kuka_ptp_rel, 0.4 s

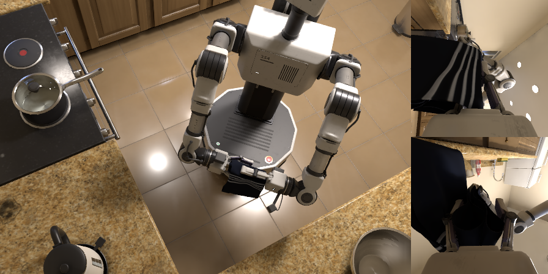R joints 128 -4 93 -89 86 34, 592 -7 1022, 0 100 -9, -100 0 -1, 62. L joints 129 -7 86 100 -93 -47, 619 -21 1089, 0 -100 9, 0 9 100, 3. Torso joints 561. Camera 1111 -108 2317, -42 -6 -91, -29 95 8

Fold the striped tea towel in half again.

L: GRIP(0.0)
